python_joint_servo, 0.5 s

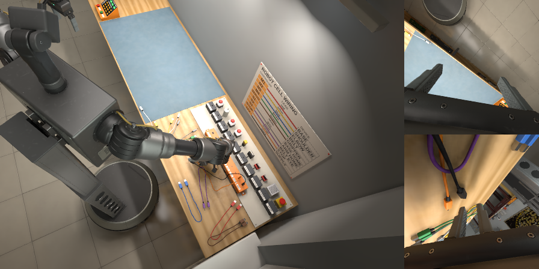R joints 51 40 -112 47 -53 57 11, 351 -361 44, -37 71 -61, -90 -10 43, 21. L joints -15 128 20 129 -67 29 146, 367 435 513, 0 0 -100, 0 100 0, 110. Torso joints 925. Base. Camera -103 -584 1360, 42 18 -89, 59 -80 11
right.servo_j([0.898, 0.698, -1.952, 0.812, -0.918, 0.998, 0.191])
right.gripper.move(0.021)
left.servo_j([-0.259, 2.227, 0.356, 2.243, -1.165, 0.499, 2.555])
left.gripper.move(0.110)
torso.move(0.925)
base.move(0.000, 0.000, 0.000)

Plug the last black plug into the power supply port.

right.servo_j([0.867, 0.627, -2.018, 0.684, -0.864, 1.083, 0.189])
left.servo_j([-0.259, 2.228, 0.357, 2.244, -1.165, 0.499, 2.557])
